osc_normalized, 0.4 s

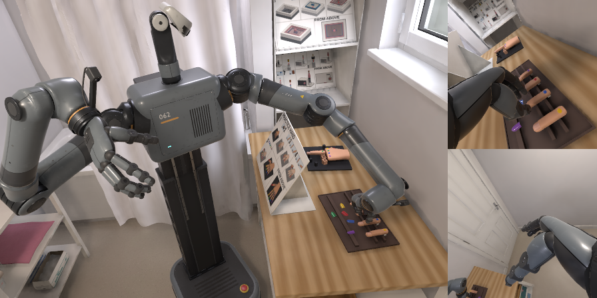R 449 -187 616, 23 77 -59, 88 -43 -22, 96, tips 17 -13 122, 29 106 123, 6 107 125, -18 107 121. L 474 502 71, 4 10 -99, 90 -43 -1, 23, tips 17 -27 123, 25 -66 125, 6 -66 124, -13 -41 67. Base. Camera 965 -244 953, -76 33 -56, 46 88 -11

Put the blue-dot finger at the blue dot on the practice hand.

[0.000, 0.000, 0.000, 0.000, 0.000, 0.000, -1.00, 0.000, 0.000, 0.000, 0.000, 0.000, 0.000, 0.000, 0.000, 0.000, 0.000, 0.000, 0.000, -0.016, 0.018, -0.083, 0.014, -0.001, 0.017, 0.45, -0.002, 0.011, 0.000, 0.001, -0.009, 0.001, 0.000, -0.009, 0.000, 0.000, 0.000, 0.000, 0.000, 0.000, 0.000]
